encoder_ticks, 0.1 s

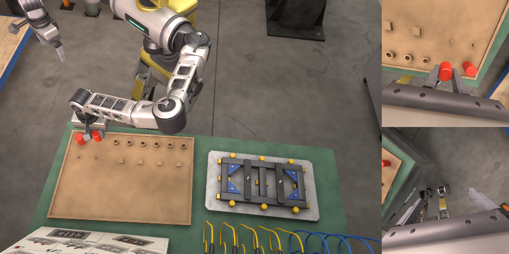R joints 82 54 -57 124 -79 114 -109, 343 -213 226, 0 0 -100, 0 -100 0, 110. L joints 96 30 -105 101 -87 77 106, 433 96 80, 0 0 -100, 59 -80 0, 30. Torso joints 416. Base. Camera 639 666 1032, -42 -31 -85, -66 75 6
2978,2662,1396,3456,1148,3347,805,110,3137,2388,855,3194,1054,2925,3260,30,416,0,0,2048

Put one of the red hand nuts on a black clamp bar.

2979,2660,1395,3457,1148,3347,807,110,3180,2463,870,3269,1080,2960,3308,20,416,0,0,2048
